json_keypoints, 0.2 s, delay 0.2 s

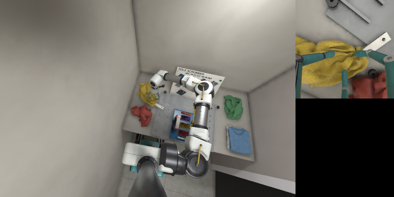R 532 29 855, 0 0 -100, -100 2 0, 54, tips 0 -34 200, 29 17 199, -29 17 199. Base. Camera 46 5 1915, 40 7 -92, 16 -99 0
{"arm": {"points": [531.9, 28.8, 974.8, 568.4, 28.5, 854.7, 494.7, 29.9, 854.9], "thumb": [0.0, -33.5, 199.7], "index": [28.7, 16.6, 199.4], "middle": [-28.7, 16.5, 199.4]}, "base": [0.0, 0.0, 0.000]}

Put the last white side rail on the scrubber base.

{"arm": {"points": [535.9, 23.3, 968.6, 570.9, 34.0, 848.5, 500.3, 12.4, 848.7], "thumb": [0.0, -33.3, 199.7], "index": [28.6, 16.4, 199.4], "middle": [-28.6, 16.4, 199.4]}, "base": [0.0, 0.2, 0.000]}
